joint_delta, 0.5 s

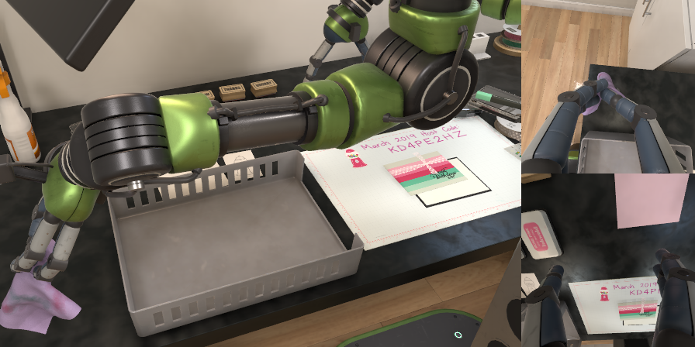R joints -30 12 80 36 -71 115, 482 87 99, 2 1 -100, -2 -100 -1, 126, tips 0 -75 146, 12 74 147, -12 74 147. L joints 96 -8 106 45 -73 67, 115 685 162, -2 59 -81, 100 1 -1, 0, tips 0 -2 143, 12 -8 150, -12 -19 144. Torso joints 706. Camera -361 566 623, 73 -26 -63, -34 -94 0

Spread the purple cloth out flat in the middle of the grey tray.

L507524473503497494500t500491494i500522490m500499500
